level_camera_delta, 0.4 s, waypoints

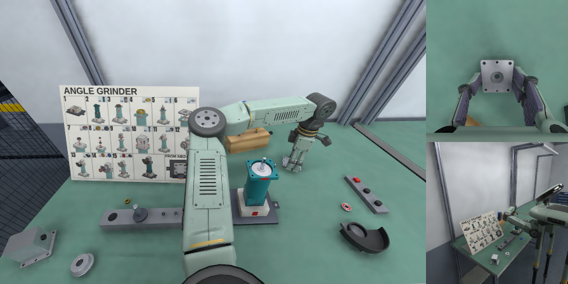R 328 463 447, 0 100 0, -37 0 -93, 60. Base. Head 9 39. Camera 482, 0 63 78, 100 0 0

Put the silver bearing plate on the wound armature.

R500500500500500500490 B500500500
